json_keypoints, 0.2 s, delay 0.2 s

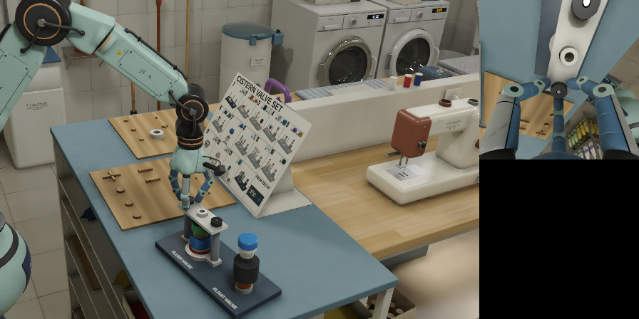R 464 -115 145, 0 0 -100, -100 -1 0, 31, tips 0 -24 147, 20 12 146, -21 11 147. Base. Camera 73 -1218 902, 37 79 -48, 92 -39 6
{"arm": {"points": [463.7, -115.3, 265.2, 489.1, -114.8, 145.2, 438.1, -115.4, 145.3], "thumb": [0.0, -23.5, 146.8], "index": [19.7, 11.7, 146.3], "middle": [-21.2, 11.2, 147.3]}, "base": [0.0, 0.0, 0.000]}

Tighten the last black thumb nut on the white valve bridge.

{"arm": {"points": [463.5, -115.7, 266.3, 489.4, -114.3, 146.3, 437.5, -116.8, 146.3], "thumb": [0.0, -24.0, 146.9], "index": [20.5, 12.3, 146.4], "middle": [-20.8, 11.7, 146.8]}, "base": [0.0, 0.2, 0.000]}
